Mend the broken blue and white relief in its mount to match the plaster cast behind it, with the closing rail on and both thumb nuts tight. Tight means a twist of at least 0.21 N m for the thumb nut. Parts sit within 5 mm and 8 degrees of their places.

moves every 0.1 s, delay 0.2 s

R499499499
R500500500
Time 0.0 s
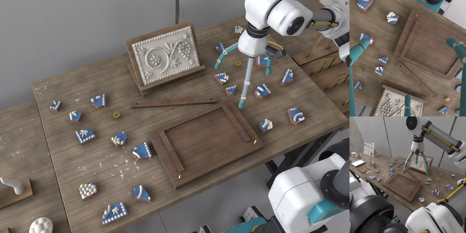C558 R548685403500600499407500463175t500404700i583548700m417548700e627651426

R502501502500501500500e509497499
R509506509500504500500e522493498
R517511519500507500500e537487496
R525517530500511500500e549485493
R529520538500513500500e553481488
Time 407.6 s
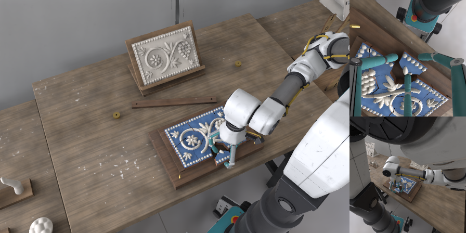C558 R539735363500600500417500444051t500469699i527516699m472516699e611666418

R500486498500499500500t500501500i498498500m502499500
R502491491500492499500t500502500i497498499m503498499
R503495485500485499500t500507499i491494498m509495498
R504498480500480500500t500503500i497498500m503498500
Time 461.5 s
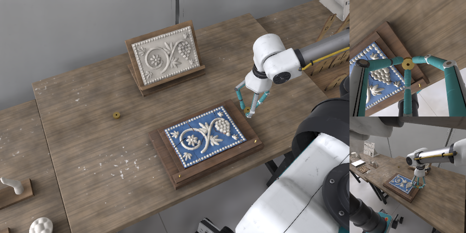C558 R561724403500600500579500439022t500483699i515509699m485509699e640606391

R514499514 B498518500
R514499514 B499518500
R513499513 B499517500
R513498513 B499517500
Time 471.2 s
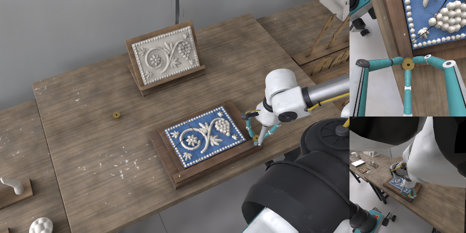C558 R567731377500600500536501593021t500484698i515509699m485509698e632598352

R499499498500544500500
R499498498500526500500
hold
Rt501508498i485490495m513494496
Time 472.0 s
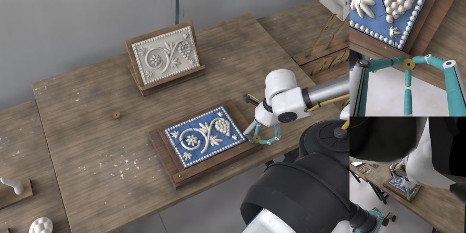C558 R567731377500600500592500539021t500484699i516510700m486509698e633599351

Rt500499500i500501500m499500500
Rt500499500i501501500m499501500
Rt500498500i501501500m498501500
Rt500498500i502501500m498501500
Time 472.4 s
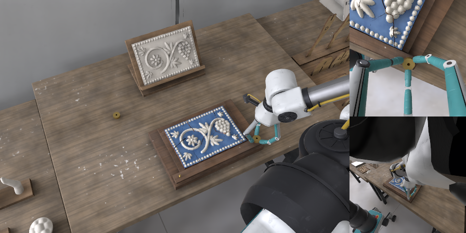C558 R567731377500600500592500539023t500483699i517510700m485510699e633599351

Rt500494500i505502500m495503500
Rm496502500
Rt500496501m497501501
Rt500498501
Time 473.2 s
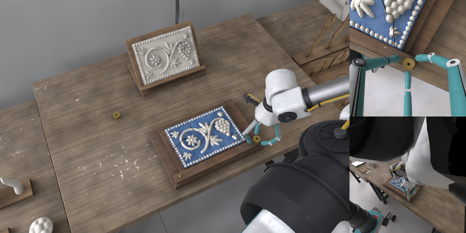C558 R567731377500600500592500539037t500475700i522513700m479513699e633599351

R500498499500446500500
R500498499500437500500
R499498499500434500500
R499499499500434500500
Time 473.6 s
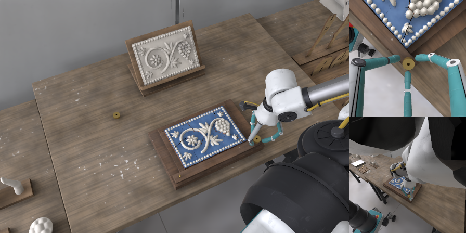C558 R567731377499600500562500578038t500475699i522513700m478513699e632598351

R500500499500434500500
R500499499500433500500
R500499499500433500500
R500498499500433500500
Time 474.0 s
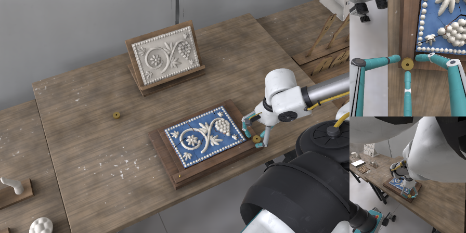C558 R567731377500600499488500599038t500475699i522513700m478513699e632597352

R500499499500434500500
R500499499500434500500
R500500498500434500500
R499499499500433500500
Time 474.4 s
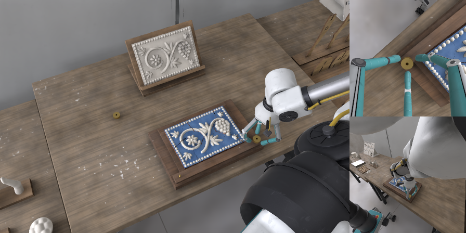C558 R567731377500600499421500561038t500475699i522513700m478513699e631596353

R499499499500433500500
R500499498500433500500
R500499498500434500500
R500499498500434500500
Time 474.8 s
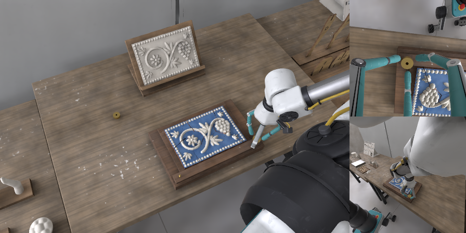C558 R567731377500600499401500486038t500475699i522513700m478513699e630595354

R500499499500434500500
R500499499500433500500
R500499499500433500500
R500498498500433500500
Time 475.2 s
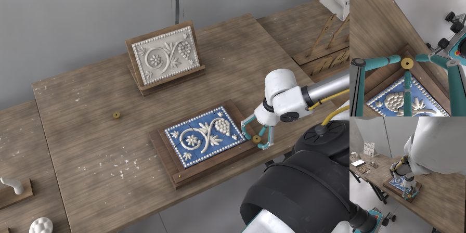C558 R567731376501600499440500420038t500475699i522513700m478513699e629594355

R499498498500433500500
R499498498500434500500
R499499499500434500500
R500499499500434501500
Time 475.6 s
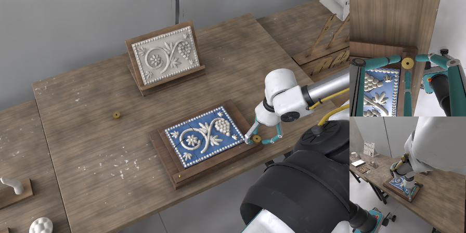C558 R568731377501600500516500401038t500475699i522513700m478513699e628593355

R500499499500435501500
R500499498500444500500
R499499498501457500500e508510492
R499499498500474500500
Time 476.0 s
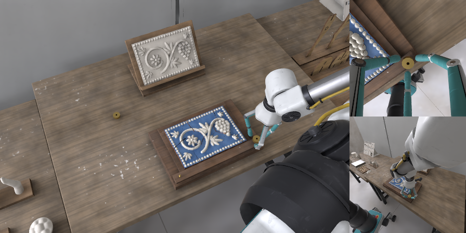C558 R568731377500600500581500441038t500475699i522513700m478513699e628591356

R499499499
hold
hold
hold
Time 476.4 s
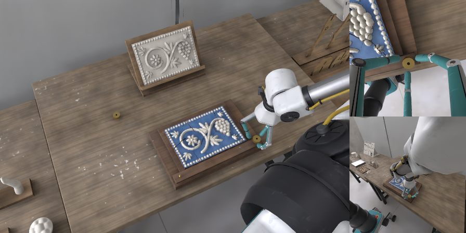C558 R567731377500600500595500468038t500475699i522513700m478513699e629594355

R500501499501495500500i498499499m501499500
R500502499501491500500i499499499
R500503499500489500500m501500500
R500502499500492500500
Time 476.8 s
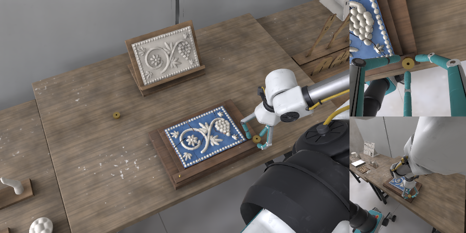C558 R568731377500600501596500471037t500475699i521512699m478512699e629594354

R500500499500495500500
hold
hold
Rt500502500i498499500m502498500
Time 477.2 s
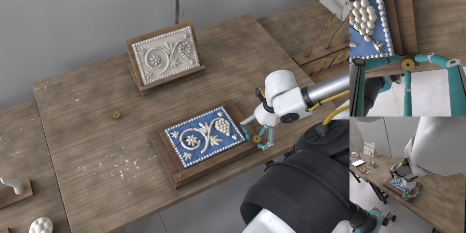C558 R568732377500600501598500480036t500475699i521512699m479512699e629594355

Rt500504500i497498500m504497500
Rt500504500
Rt500504500i497498500m504498500
Rt500504500i497498500m504498500
Rt500504500i497498500m504498500
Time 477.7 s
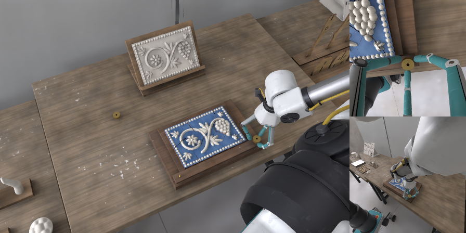C558 R568732377500600501598500481029t500479699i519510699m482510699e629594355

Rt500504501i497498501m500501500
Rt500502499i497499499m504498498
Rt500507497i490495497m511493496
Rt500509496i488493495m514491495
R499500499500502500500m513492496
R499500499500511500500m513494496
R499500499500523500500
R500500499500539500500
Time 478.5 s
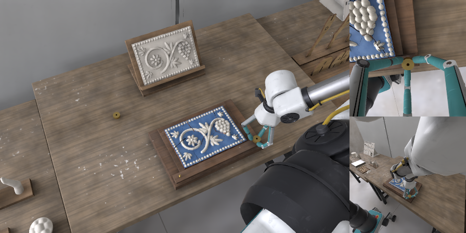C558 R568732377500600501598500480022t500483699i515509699m485508699e629594355

R500500499500552500500i487494496m512492496
R500500499500560500500t500510497i485493495m514491495
R499500499500564500500t500511497i483492494m515490494
R499500499500564500500t500512496i482492493m516489493
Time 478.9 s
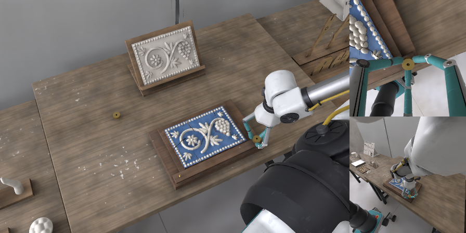C558 R568732377500600500583500444022t500483699i516508699m486509699e629595355

R499500499500565500500e502504498
R500499499500564499500m516490494
R500499498500564499500
R500499498500564500500
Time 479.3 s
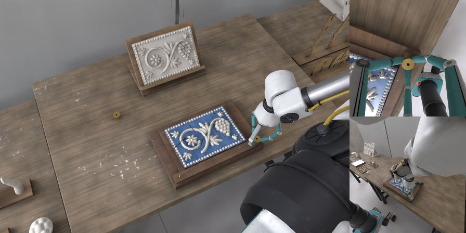C558 R568732377500600500522500402021t500483698i516508699m486508699e629595355

R499500498500565500500t500507498i488495496m511493496
R499500498500565500500
R499499498500564500500t500509498i486494496m512493496e502504498
R499499498500564500500t500511497i484493495m514492495
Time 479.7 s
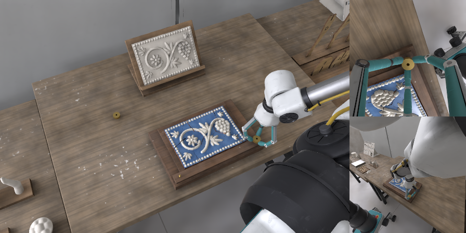C558 R567732377501600500448500415021t500483698i516508699m486508699e630596354

R500499498500564500500t500513496i482492494m516491494
R500500498500565500500i483493494
R499499498500565500500
R499499498500564500500
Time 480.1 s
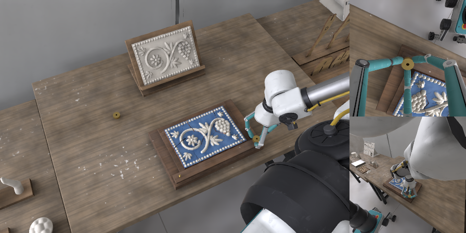C558 R567732377500600499403500475021t500483699i515508699m485508699e630597354

R499499498500564500500e502503497
R499499498500564500500
R498499498500565500500
R498499498500564500500
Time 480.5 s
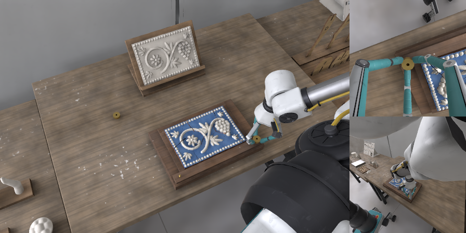C558 R567732377500600499413500549021t500483699i515508699m485508699e631597353

R498500498500564500500t500511497i483491494m517491494
R498500498500564500500
R498500499500564500500
R498499499501564500500
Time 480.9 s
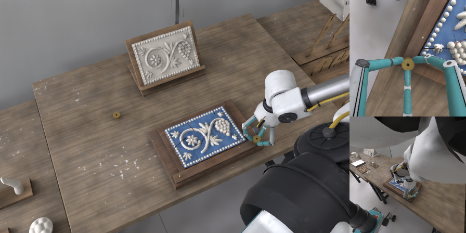C558 R567733377500600499471501596021t500483698i515509699m485508699e631598353

R498499499501564500500
R498499499501565500500
R498500499500563501500
R499499499500554501500
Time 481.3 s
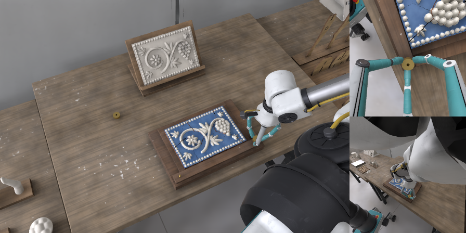C558 R567733377500600500546500589021t500484699i515509699m485508699e631598353

R499499499500542500500t500508497i487493495m513493495
R499499499500525500500t500503500i496497499m504498499
Rt500499500i500501500m499500500
Rt500498500i501501500m499500500
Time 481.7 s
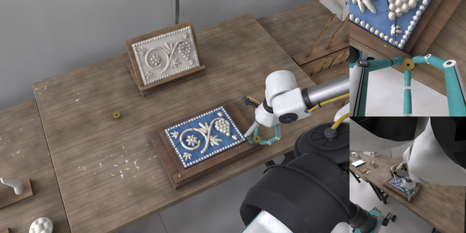C558 R567732377499600500591500542021t500484698i515509699m485508699e631598352

Rt500498500i501501500m498500500
Rt500498500i502501500m498501500
Rt500495500i504502500m495503500
Rt500495500
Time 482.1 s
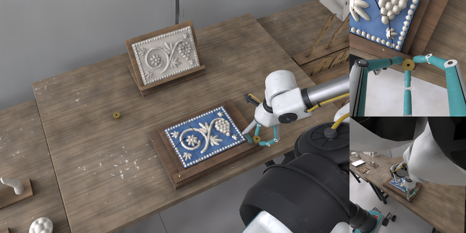C558 R567732377499600500595501532026t500481699i517510699m483510699e631598352

Rt500496501
Rt500498501
R500499498500499500500i501501500
R500499498500490500500t500499500
R499499499500477500500
